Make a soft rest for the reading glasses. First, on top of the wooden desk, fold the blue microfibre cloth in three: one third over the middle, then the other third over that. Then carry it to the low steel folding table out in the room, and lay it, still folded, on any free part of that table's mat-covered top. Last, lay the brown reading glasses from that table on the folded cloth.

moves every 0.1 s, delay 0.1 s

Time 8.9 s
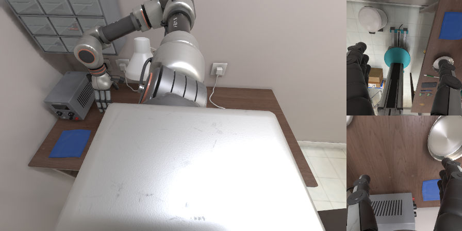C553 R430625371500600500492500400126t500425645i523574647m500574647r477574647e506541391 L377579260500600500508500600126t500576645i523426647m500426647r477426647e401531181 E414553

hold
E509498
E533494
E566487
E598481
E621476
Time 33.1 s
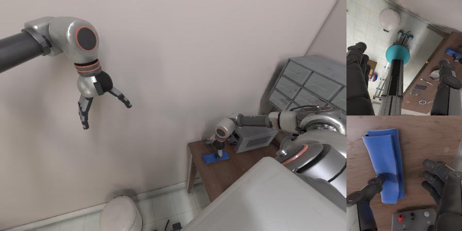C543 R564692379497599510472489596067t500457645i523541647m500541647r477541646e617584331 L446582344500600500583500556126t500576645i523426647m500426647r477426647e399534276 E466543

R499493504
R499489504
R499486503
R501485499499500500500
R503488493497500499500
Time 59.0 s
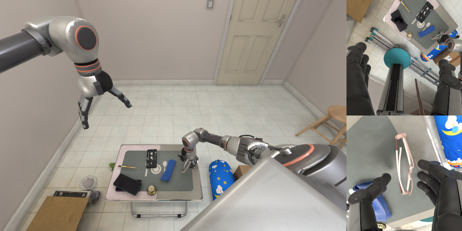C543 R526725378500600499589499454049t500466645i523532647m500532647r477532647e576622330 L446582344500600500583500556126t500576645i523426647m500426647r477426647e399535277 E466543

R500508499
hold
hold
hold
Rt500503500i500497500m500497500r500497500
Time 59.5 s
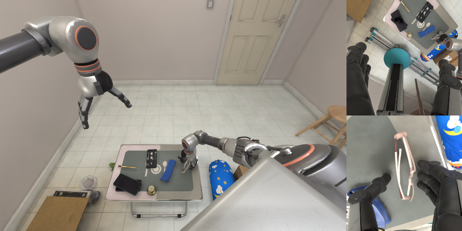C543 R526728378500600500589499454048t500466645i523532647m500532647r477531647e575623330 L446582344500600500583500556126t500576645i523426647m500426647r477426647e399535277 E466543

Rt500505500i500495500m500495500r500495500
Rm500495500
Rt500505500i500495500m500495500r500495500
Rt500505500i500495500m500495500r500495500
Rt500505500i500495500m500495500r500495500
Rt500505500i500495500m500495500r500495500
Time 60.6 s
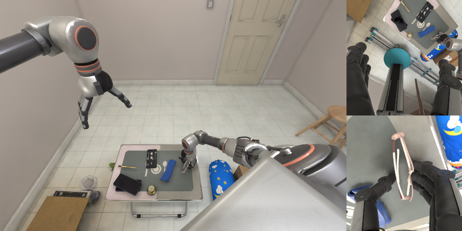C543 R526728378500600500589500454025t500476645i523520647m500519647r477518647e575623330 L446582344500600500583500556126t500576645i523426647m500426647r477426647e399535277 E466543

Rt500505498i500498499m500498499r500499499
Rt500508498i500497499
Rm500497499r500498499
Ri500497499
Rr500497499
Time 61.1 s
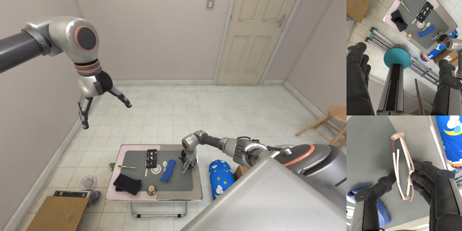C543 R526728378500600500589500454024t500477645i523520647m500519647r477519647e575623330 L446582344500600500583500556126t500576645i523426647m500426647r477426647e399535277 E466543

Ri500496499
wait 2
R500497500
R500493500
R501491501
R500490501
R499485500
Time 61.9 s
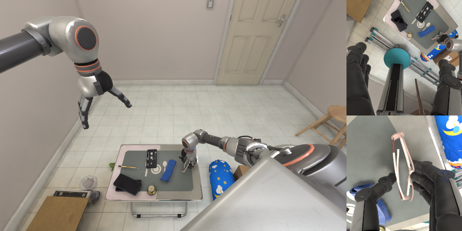C543 R526726378500600500589499454024t500477645i523520647m500519647r477518646e577622330 L446582344500600500583500556126t500576645i523426647m500426647r477426647e399535277 E466543

R500480500
R500481500
R500485500
R500491500
hold
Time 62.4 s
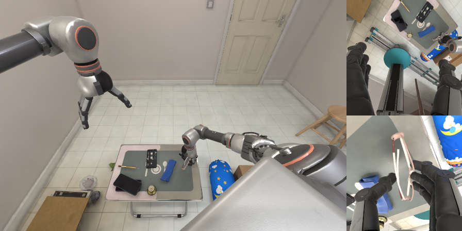C543 R526716378500600500589500454024t500477645i523520647m500519647r477518646e582618332 L446582344500600500583500556126t500576645i523426647m500426647r477426647e399535277 E466543

hold
hold
R491500497500499500500
R481500493500498500500
R472500489500497500500e484508498
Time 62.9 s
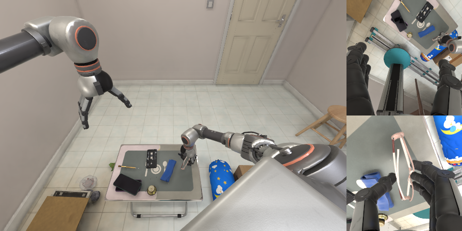C543 R523716377500600500589500455024t500477645i523520647m500519647r477518646e582618332 L446582344500600500583500556126t500576645i523426647m500426647r477426647e399535277 E466543

R464500486500496500500
R460500485500496500500
R460499485500496500500
R465500486500496500500
R471502489500497500500
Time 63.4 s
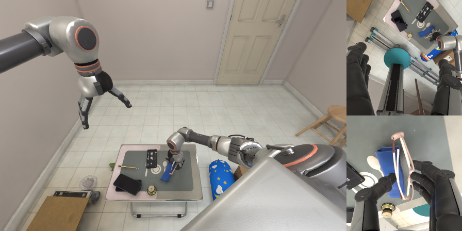C543 R503716369500600500592500462024t500477645i523520647m500519647r477518646e570623332 L446582344500600500583500556126t500576645i523426647m500426647r477426647e399535277 E466543

R481506493500498500500
R490509496
R496512498
R499514499
R501513500
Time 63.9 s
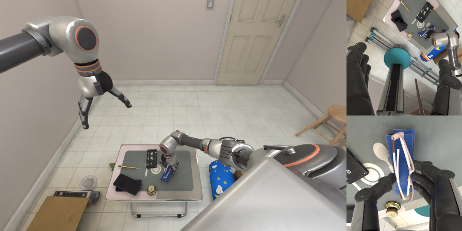C543 R495720366500600499593500464024t500477645i523520647m500519647r477518646e561625331 L446582344500600500583500556126t500576645i523426647m500426647r477426647e399535277 E466543

R500512500
R500507500
hold
hold
Ri500497499
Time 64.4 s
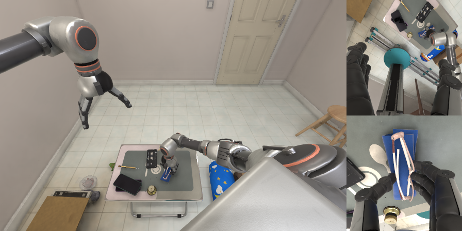C543 R495724366500600500593500464023t500478645i523520647m500519647r477518646e559626330 L446582344500600500583500556126t500576645i523426647m500426647r477426647e399535277 E466543

Rt500501499i500501500m500501500r500501500
Rt500495500i500507500m500508500r500508500
Rt500490500i500511500m500511500r500512500
Rt500489500i500511500m500512500r500511500
Rt500493500i500507500m500507500
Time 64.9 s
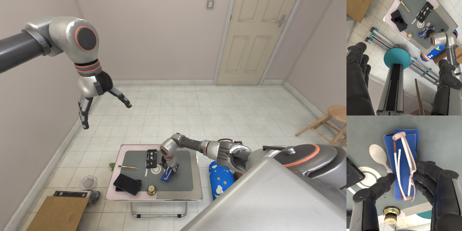C543 R495724366500600500593500464035t500473645i523527647m500526647r477526646e559626330 L446582344500600500583500556126t500576645i523426647m500426647r477426647e399535277 E466543

Ri500503500
hold
hold
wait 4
R500494500
R500488500
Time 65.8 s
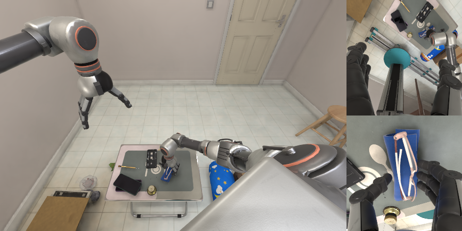C543 R495723366500600500593500464045t500468645i523531647m500531647r477531647e559626330 L446582344500600500583500556126t500576645i523426647m500426647r477426647e399535277 E466543

R500486500
R499485500
R500483501
R501480500
R504475497e515496502
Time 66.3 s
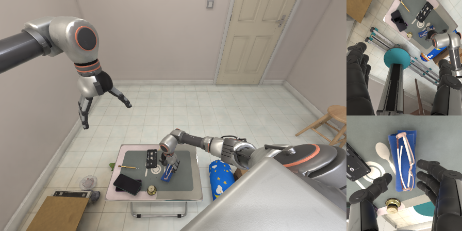C543 R495715366500600500593500464045t500468645i523531647m500531647r477531647e563624332 L446582344500600500583500556126t500576645i523426647m500426647r477426647e399535277 E466543

R508470494
R512470492
R514473491
R512480492
R509486494
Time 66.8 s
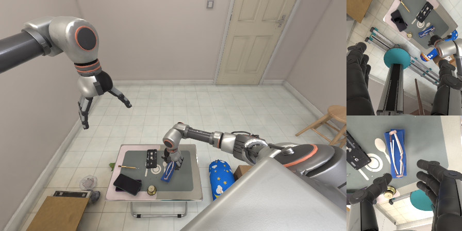C543 R501700363500600500593500464045t500468645i523531647m500531647r477531647e575620333 L446582344500600500583500556126t500576645i523426647m500426647r477426647e399535277 E466543

R504493497
R501498499
R500500500
hold
hold
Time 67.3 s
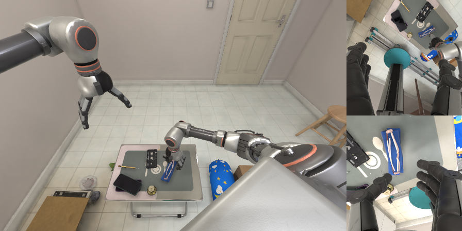C543 R503697361500600500593500464045t500468645i523531647m500531647r477531647e579618334 L446582344500600500583500556126t500576645i523426647m500426647r477426647e399535277 E466543

hold
hold
hold
hold
hold
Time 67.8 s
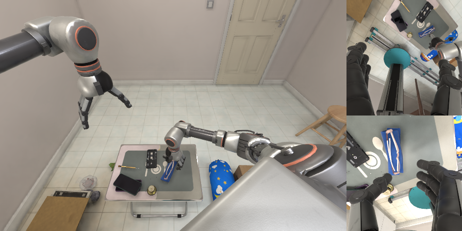C543 R503697361500600500593500464045t500468645i523531647m500531647r477531647e578618334 L446582344500600500583500556126t500576645i523426647m500426647r477426647e399535277 E466543

done
